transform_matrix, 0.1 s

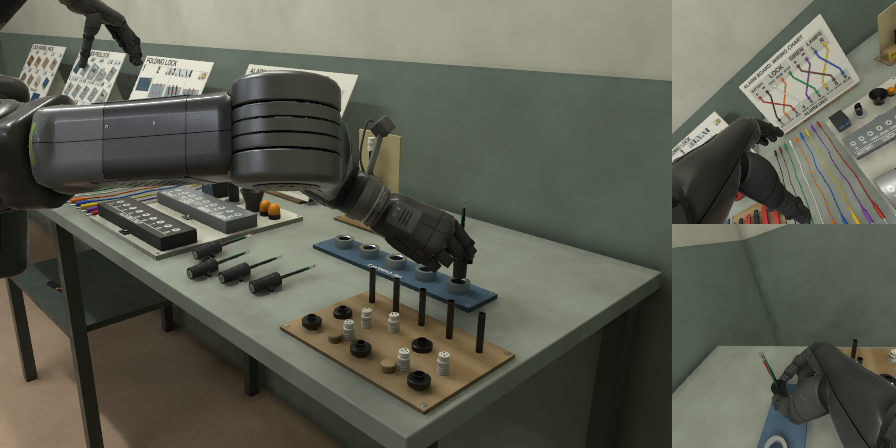R 579 -435 875, 76 -4 -64, -6 -100 0, 7, tips 14 33 124, 15 64 125, 6 45 63, -10 42 56, -22 42 51. L 439 361 1104, 0 0 -100, -100 0 0, 96, tips 15 12 123, 21 -106 124, 4 -106 125, -13 -107 122, -28 -104 102. Base. Camera -113 -926 1197, 64 70 -32, 74 -68 0
right matrix: 0.643 -0.056 0.764 0.579 -0.035 -0.998 -0.044 -0.435 0.765 0.001 -0.644 0.875; gripper: 0.007; thumb: 0.014 0.033 0.124; index: 0.015 0.064 0.125; middle: 0.006 0.045 0.063; ring: -0.010 0.042 0.056; little: -0.022 0.042 0.051
left matrix: 0.000 -1.000 -0.002 0.439 -1.000 0.000 0.001 0.361 -0.001 0.002 -1.000 1.104; gripper: 0.096; thumb: 0.015 0.012 0.123; index: 0.021 -0.106 0.124; middle: 0.004 -0.106 0.125; ring: -0.013 -0.107 0.122; little: -0.028 -0.104 0.102
base: 0.000 0.000 0.000

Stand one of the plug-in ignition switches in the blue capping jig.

right matrix: 0.648 -0.056 0.760 0.580 -0.031 -0.998 -0.048 -0.434 0.761 0.007 -0.649 0.868; gripper: 0.000; thumb: 0.016 0.057 0.115; index: 0.019 0.039 0.116; ring: -0.011 0.043 0.056; little: -0.021 0.041 0.052
left matrix: 0.000 -1.000 -0.002 0.439 -1.000 0.000 0.000 0.361 0.000 0.002 -1.000 1.104
